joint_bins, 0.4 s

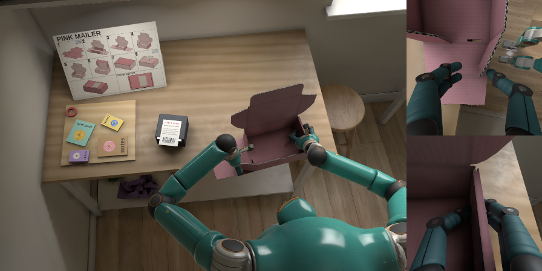R joints 42 35 -51 103 4 -71 146, 560 -129 828, 77 0 -64, 11 -98 14, 3, tips 0 -11 142, 12 10 146, -12 8 145. L joints 49 48 -43 108 69 -86 65, 431 146 853, 7 -24 -97, -99 -14 -3, 44, tips 0 31 145, 12 -30 147, -12 -31 147. Torso joints 487. Base. Camera -128 297 2286, 44 -2 -90, -9 -100 -3

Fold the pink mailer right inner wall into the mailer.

126 123 129 133 121 115 134 0 128 128 128 128 128 128 128 128 128 127 129 128 129 129 128 126 90 128 128 128 128 128 128 128 128 128 128 128 128 128
